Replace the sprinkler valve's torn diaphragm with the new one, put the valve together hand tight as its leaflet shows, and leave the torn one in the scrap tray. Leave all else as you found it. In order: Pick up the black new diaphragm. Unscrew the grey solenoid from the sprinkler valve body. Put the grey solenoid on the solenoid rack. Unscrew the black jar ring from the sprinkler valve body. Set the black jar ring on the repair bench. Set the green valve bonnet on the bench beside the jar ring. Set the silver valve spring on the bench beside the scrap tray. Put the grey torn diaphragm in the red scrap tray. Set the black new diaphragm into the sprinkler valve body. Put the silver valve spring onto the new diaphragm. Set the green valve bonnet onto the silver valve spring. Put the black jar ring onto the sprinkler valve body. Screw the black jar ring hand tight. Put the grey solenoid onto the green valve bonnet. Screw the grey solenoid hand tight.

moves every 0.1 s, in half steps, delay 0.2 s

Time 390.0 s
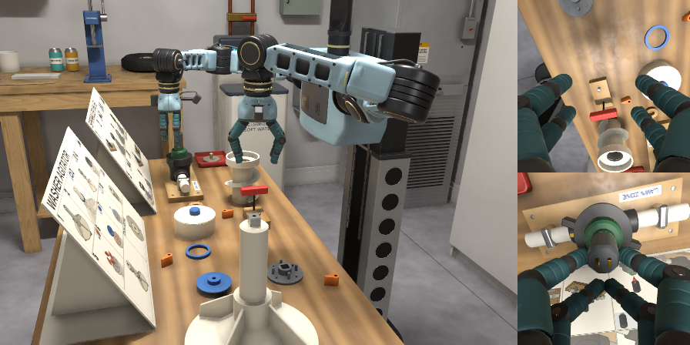C522 R440608584500600500510500400026t518479630i519521631m481508631r481493630e472562654 L504590492500600500400500497059t519538631i519462631m481462631r481538631e572548461

Rt501494500i500505500m500516500r500484500
Rt501501500i500499500r500491500
R501500502500490500500i500498500
R503498498500476500500
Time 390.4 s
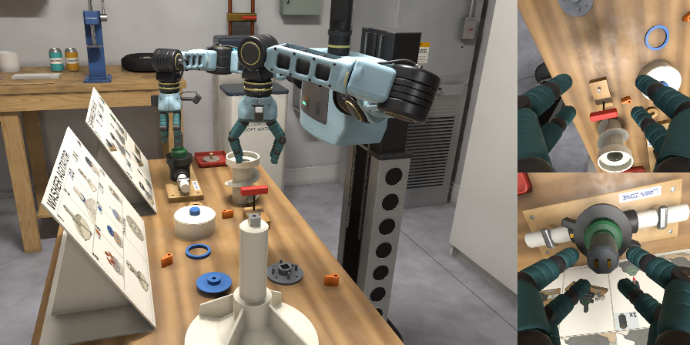C522 R440608584500600500510500400042t519470630i519529631m481525631r481475630e472562653 L504590492500600500400500497059t519538631i519462631m481462631r481538631e572548461

R504498495500452500500
R508498490500428500500
R509500489500408500500
R511500488500400500500e500494493
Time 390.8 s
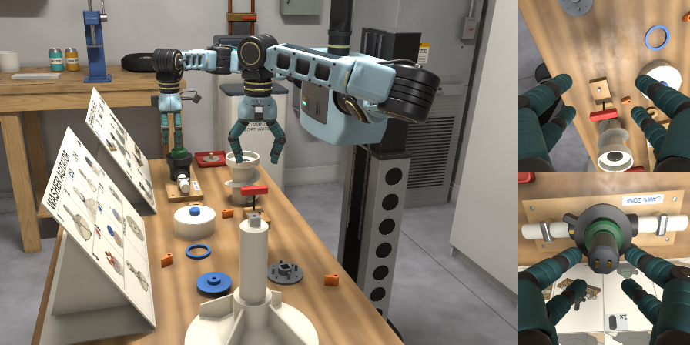C522 R441608583500600500533500405039t519472630i519527631m481527631r481474630e472562653 L504590492500600500400500497059t519538631i519462631m481462631r481538631e572548461

R512498489500398500500
R513498491500398500500t500501501r500499501
R516500494500398500500
R517500496500398500500
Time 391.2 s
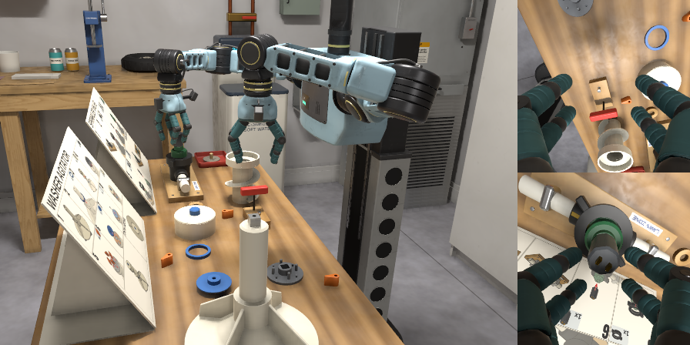C522 R443608581500600500580500440038t519473631i519527631m481527631r481474631e471562651 L504590492500600500400500497059t519538631i519462631m481462631r481538631e572548461

R518500498500398500500
R519498499500398500500
R518498502500398500500
R518498505500398500500
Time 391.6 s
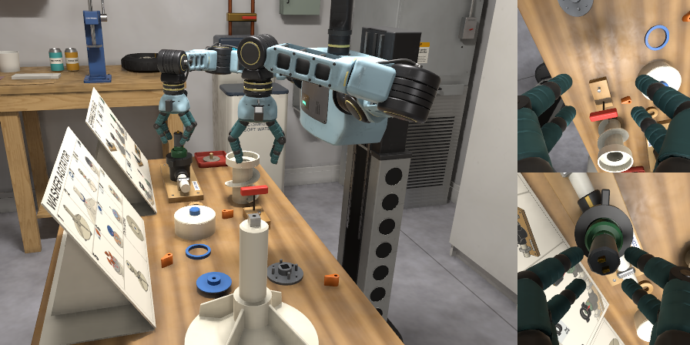C522 R445608580500600500600500496038t519473631i519527631m481527631r481473631e471562651 L504590492500600500400500497059t519538631i519462631m481462631r481538631e572548461

R517500508500398500500
R517500511500398500500
R516500513500398500500
R514498514500398500500
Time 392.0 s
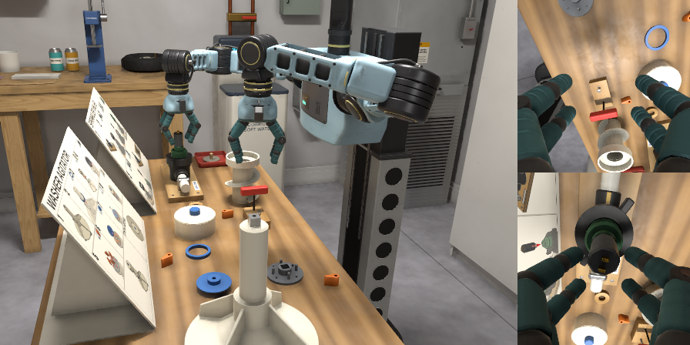C522 R447608581500600500588500547038t519473631i519527631m481527631r481473631e471562652 L504590492500600500400500497059t519538631i519462631m481462631r481538631e572548461

R511498517500398500500
R508498516500398500500
R507500517500398500500
R503500519502398499500
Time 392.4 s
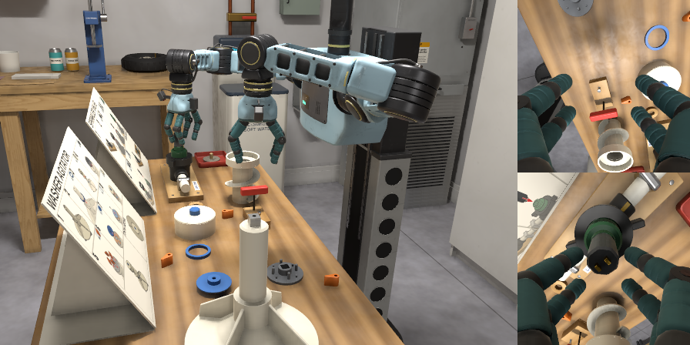C522 R449608583499600500546500589038t519473631i519527631m481527631r481473631e472563655 L504590492500600500400500497059t519538631i519462631m481462631r481538631e572548461

R501498519502398499500
R499498520502396499500
R496498519500398500500
R495500518500398500500
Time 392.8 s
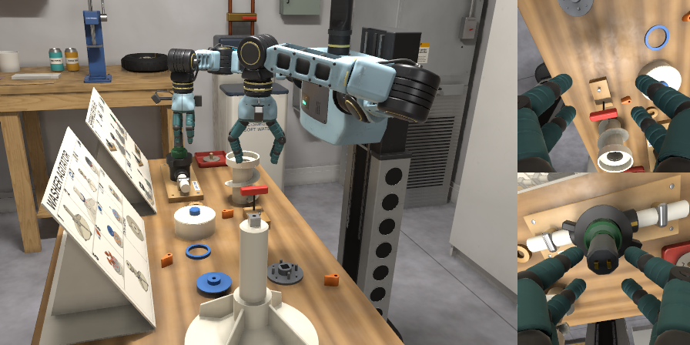C522 R449608586500600501480499598038t519473631i519527631m481527631r481473631e473563658 L504590492500600500400500497059t519538631i519462631m481462631r481538631e572548461

R493500514500406500500
R493500512500422500500
R496498508500446500500
R498498504
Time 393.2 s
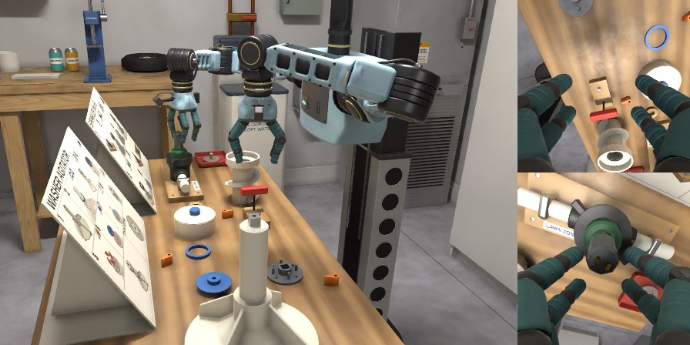C522 R448608588500600500431499573038t519473631i519527631m481527631r481473631e473564660 L504590492500600500400500497059t519538631i519462631m481462631r481538631e572548461

hold
R501498502500498500500
hold
hold
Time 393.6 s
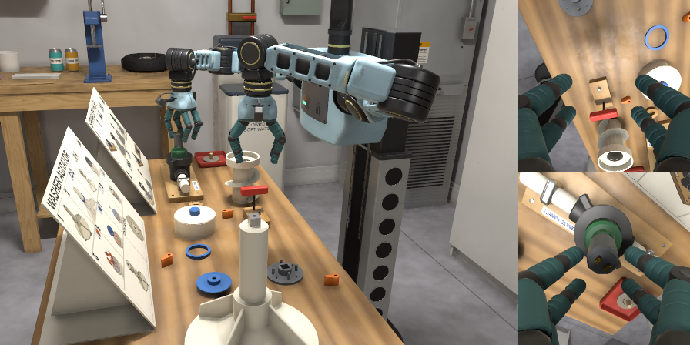C522 R448608589500600501423499563037t519474631i519527631m481527631r481474631e473564660 L504590492500600500400500497059t519538631i519462631m481462631r481538631e572548461

R501500502t500501499r500502499
Rt500501500i500499501r500501500
R503500501i500499500m500499500
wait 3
Rt500506500i500495500m500496500r500506500
hold
Rt500506500m500496501
Rt500506500i500496501m500496501r500506500
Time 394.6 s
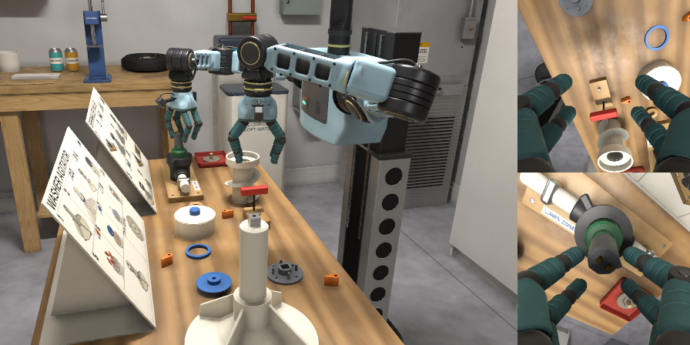C522 R448608588500600501423499563031t519477631i519524631m481524631r481476631e473564660 L504590492500600500400500497059t519538631i519462631m481462631r481538631e572548461

Rt500501500i500496500m500495500r500505500
Ri500499500m500494500r500506500
Rm500494500r500506500
Rm500494500r500506500
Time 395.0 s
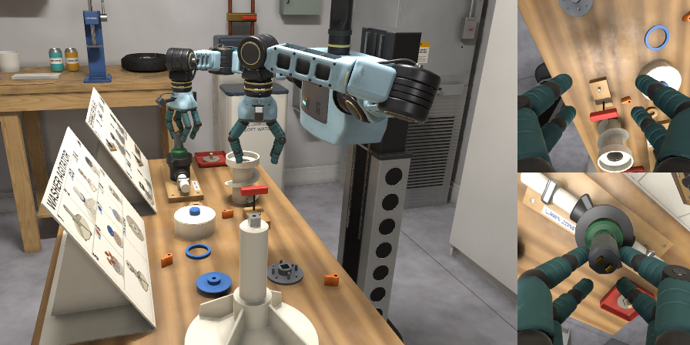C522 R448608588500600501423499563025t519480632i519521632m481520631r481482631e473564660 L504590492500600500400500497059t519538631i519462631m481462631r481538631e572548461

Rm500494500r500506500
Rm500494500r500506500
Rm500494500r500506500
Rm500494500r500506500
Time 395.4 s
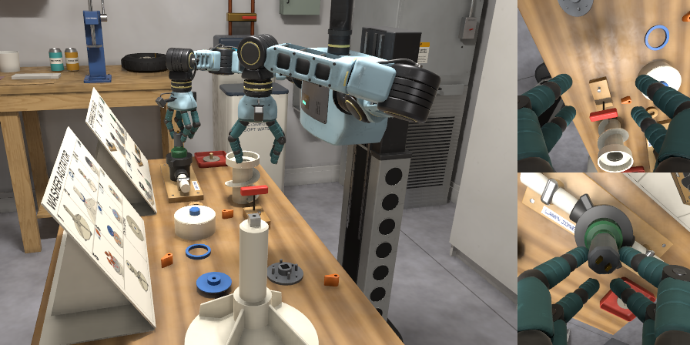C522 R448608588500600501423499563026t519479632i519521631m481513631r481489631e473564660 L504590492500600500400500497059t519538631i519462631m481462631r481538631e572548461

Rm500494500
Rt500512496i500485495m500486493r500513493
Rt500521491i500470486m500474482r500526482
Rt500528486i500461477m500465472r500535471
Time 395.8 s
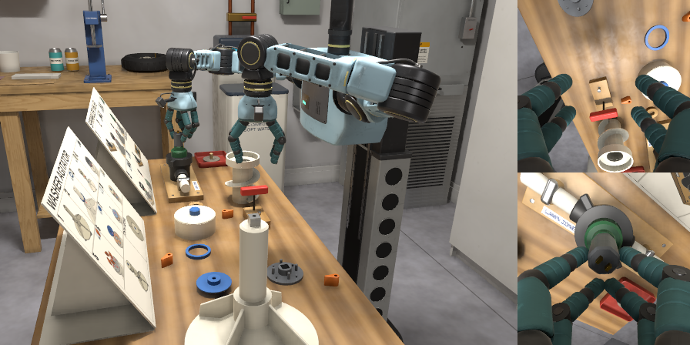C522 R448608588500600501423499563023t519481631i519520631m481506631r481495631e473564660 L504590492500600500400500497059t519538631i519462631m481462631r481538631e572548461

hold
Ri500462477r500534473
hold
R501498502500504500500
R503498501500512500500
R504498499500522500500
R505498497498534501500
R505498497498540501500
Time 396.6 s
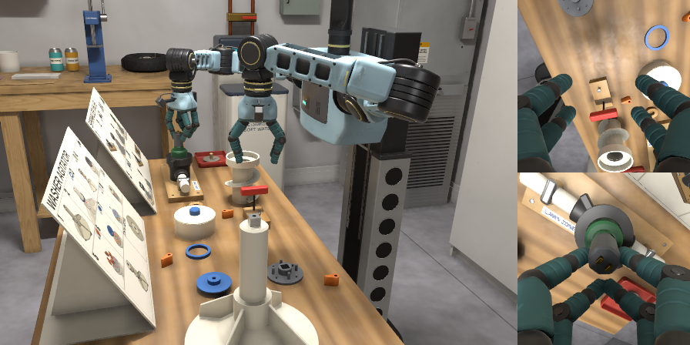C522 R448608588500600501424499565021t519482631i519519631m481505630r481496630e473564660 L504590492500600500400500497059t519538631i519462631m481462631r481538631e572548461

R505498497498546501500
R505498497499546498500e499492496
R505498497499546498500
R505498497500546500500
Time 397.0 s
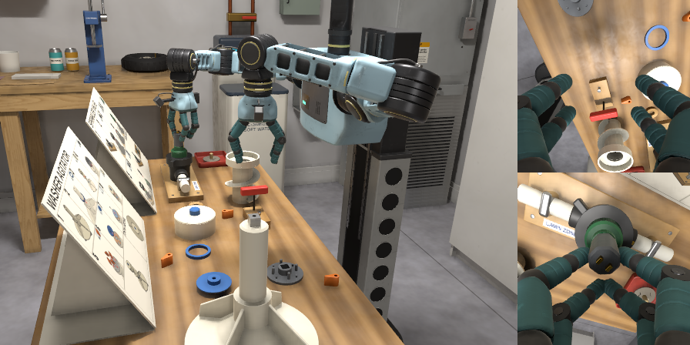C522 R449608588500600501440499580021t519482631i519519631m481505630r481496630e473564660 L504590492500600500400500497059t519538631i519462631m481462631r481538631e572548461

R505498497500548500500
R504498495500548500500
R502498496498546501500
R502498496498546501500
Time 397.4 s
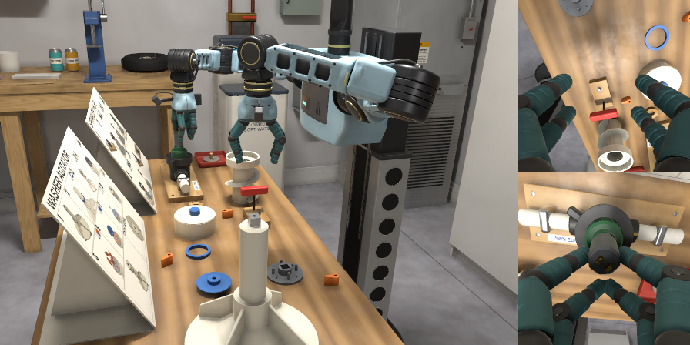C522 R449608586500600501467500594021t519482631i519519631m481505630r481496630e473563659 L504590492500600500400500497059t519538631i519462631m481462631r481538631e572548461

R502498496498546501500
R502498496500546500500
R502498496500546500500
R499498496500546500500
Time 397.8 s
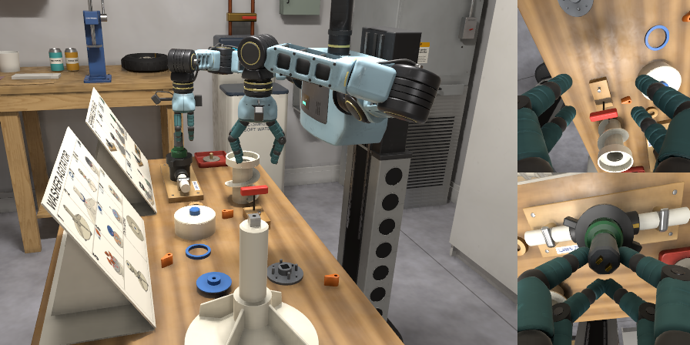C522 R450608585500600500494500600021t519482631i519519631m481505630r481496630e472563658 L504590492500600500400500497059t519538631i519462631m481462631r481538631e572548461

R501498494500548500500
R501498494498548501500
R501498497498546501500
R501498497498546501500
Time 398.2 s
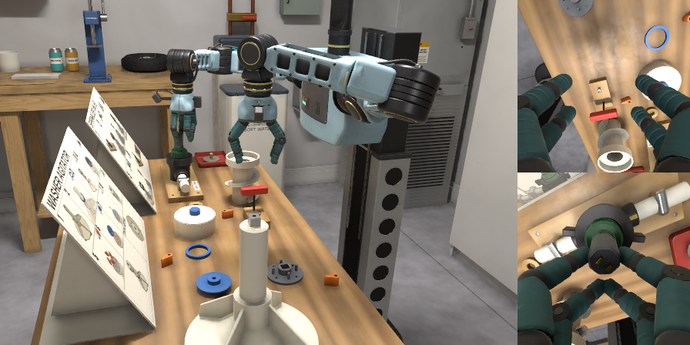C522 R450608584500600500521500598021t519482630i519519631m481505630r481496630e472563656 L504590492500600500400500497059t519538631i519462631m481462631r481538631e572548461

R498498497500546500500
R498498497500546500500
R499498498500546500500
R499498498500546500500
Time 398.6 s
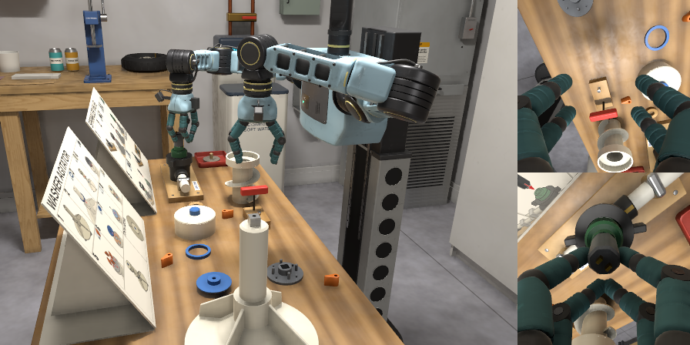C522 R449608583500600500547500588021t519482630i519519631m481505630r481496630e472563655 L504590492500600500400500497059t519538631i519462631m481462631r481538631e572548461

R497498499500548500500
R496498498500548500500
R497498499501546502500
R497498499501546502500
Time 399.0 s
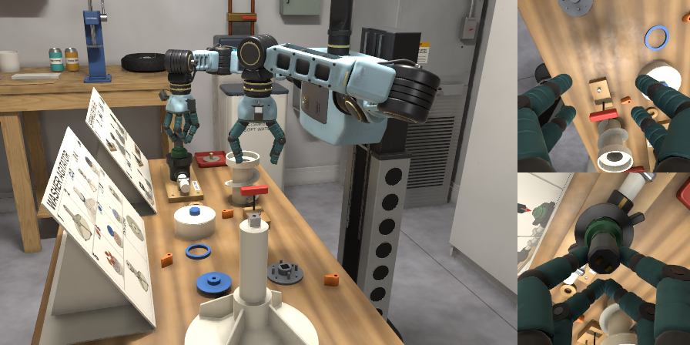C522 R449608582501600500569500572021t519482631i519519631m481505630r481496630e472563654 L503590492500600500400500497059t519538631i519462631m481462631r481538631e572548461

R496498501501546502500
R496498501498544501500
R497498502498536501500
R499498503500524500500
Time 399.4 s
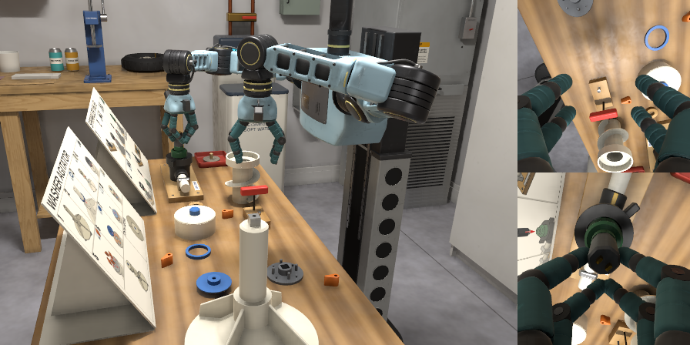C522 R448608581500600500584500554021t519482631i519519631m481505630r481496630e472563653 L503590492500600500400500497059t519538631i519462631m481462631r481538631e572548461

R501498504500512500500
hold
hold
hold
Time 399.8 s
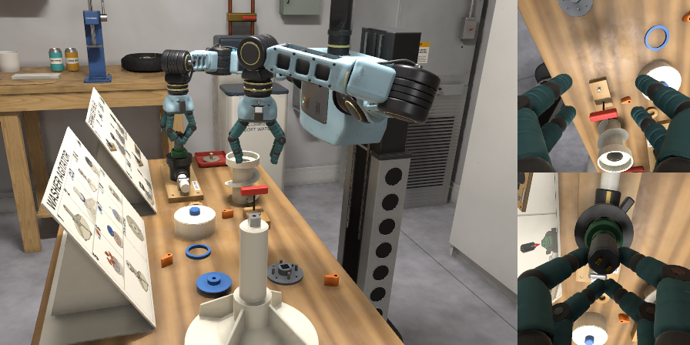C522 R447608581500600500592500539021t519482631i519519631m481505630r481496630e471563653 L503590492500600500400500497059t519538631i519462631m481462631r481538631e572548461

R502498503500504500500
R502498503500510500500
R499498503500514500500
R499498503500514500500
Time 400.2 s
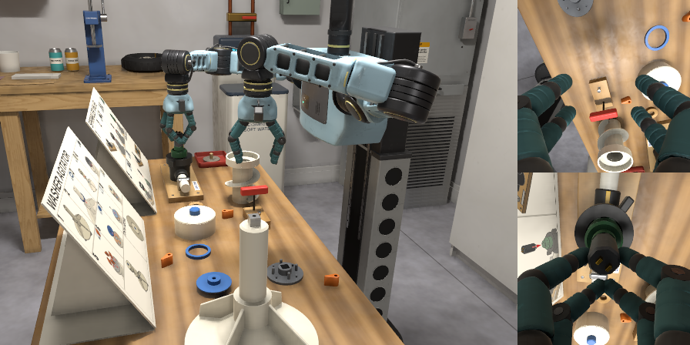C522 R447608580500600500593500537021t519482631i519519631m481505630r481496630e471563653 L504590492500600500400500497059t519538631i519462631m481462631r481538631e572548461

R501498502501514502500
R501498502501514502500
R499498503500516500500
R499498503500516500500
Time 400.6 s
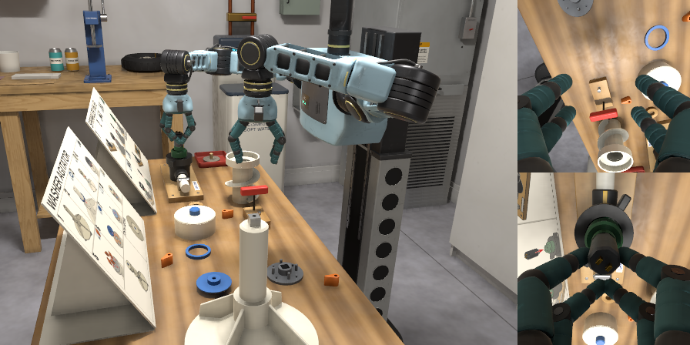C522 R447608580500600500596500528021t519482631i519519631m481505630r481496630e471563652 L503590492500600500400500497059t519538631i519462631m481462631r481538631e572548461

R499498503500516500500
R501498502500514500500
R499498503500514500500
R499498503498514501500
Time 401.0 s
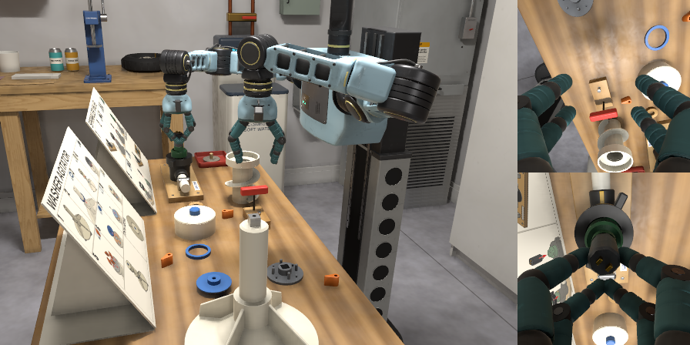C522 R446608580500600500598500520021t518482630i519519631m481505630r481496630e471563652 L504590492500600500400500497059t519538631i519462631m481462631r481538631e572548461

R499500503498516501500
R499500503500516500500
R499500503500516500500
R499498503500516500500
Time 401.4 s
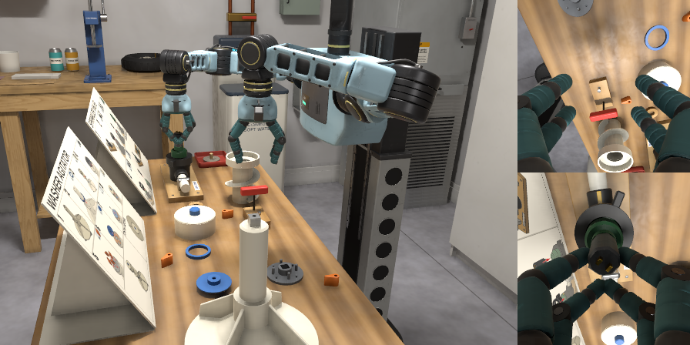C522 R446608580500600500599500512021t518482630i519519631m481505630r481496630e471563652 L504590492500600500400500497059t519538631i519462631m481462631r481538631e572548461

R499498503501516502500
R499500503501516502500
R499500503500516500500i499461476
R499498503500516500500
